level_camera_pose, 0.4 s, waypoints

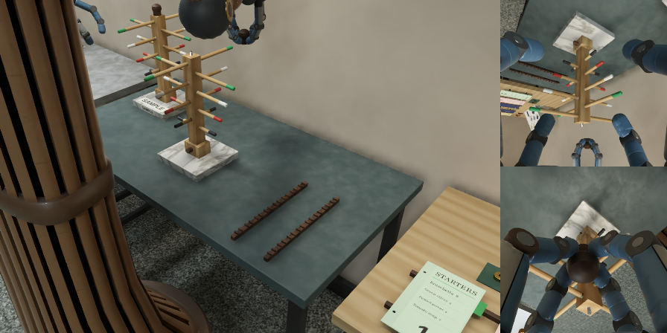R -13 460 1357, 0 100 0, -74 1 -67, 25, tips 0 -21 176, 21 0 177, -1 23 177, -24 0 177. L -513 491 1396, 54 84 -6, -51 39 77, 120, tips 0 70 179, 70 0 179, 0 -70 179, -69 0 179. Camera 1657, 0 56 83, 100 -1 0
R497615589500600500426501433025t500500500i500500500m500500500r500500500 L372623599554584494449539577120t500500500i500500500m500500500r500500500

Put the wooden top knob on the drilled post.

R466614588500600500461500408010t499507496i491500496m500492496r509500496 Li499500500
